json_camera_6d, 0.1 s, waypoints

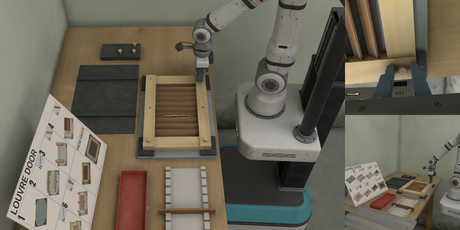R 111 -156 1631, 0 66 75, 0 -75 66, 26. Base. Camera 1175, 0 -66 -75
{"arm": {"position": [0.111, -0.156, 1.631], "rotation": [-1.000, 0.005, 0.002, -0.002, -0.754, 0.656], "gripper": 0.026}, "base": [0.000, 0.000, 0.000]}

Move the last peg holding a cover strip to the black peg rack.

{"arm": {"position": [0.111, -0.157, 1.631], "rotation": [-1.000, -0.003, 0.007, 0.007, -0.752, 0.659], "gripper": 0.000}, "base": [0.000, 0.000, 0.000]}
